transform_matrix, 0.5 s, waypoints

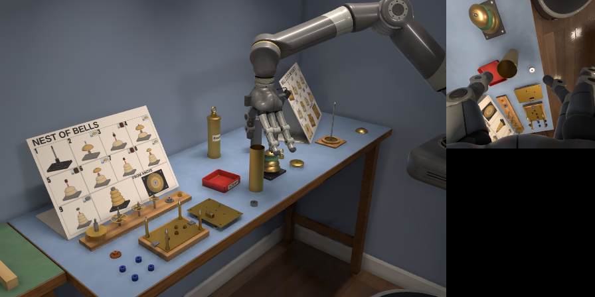R 498 452 196, 0 1 -100, -97 22 0, 104, tips 0 -70 176, 30 120 161, 0 58 178, -30 124 158. Camera -373 1380 701, 69 -61 -39, -66 -75 0
matrix: -0.223 -0.975 -0.002 0.498 -0.975 0.223 0.006 0.452 -0.005 0.004 -1.000 0.196; gripper: 0.104; thumb: 0.000 -0.070 0.176; index: 0.030 0.120 0.161; middle: 0.000 0.058 0.178; ring: -0.030 0.124 0.158

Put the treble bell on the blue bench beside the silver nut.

matrix: -0.225 -0.974 -0.006 0.559 -0.974 0.225 0.000 0.348 0.001 0.005 -1.000 0.152; gripper: 0.070; thumb: 0.000 -0.053 0.176; index: 0.030 0.125 0.157; middle: 0.000 0.040 0.168; ring: -0.030 0.125 0.157
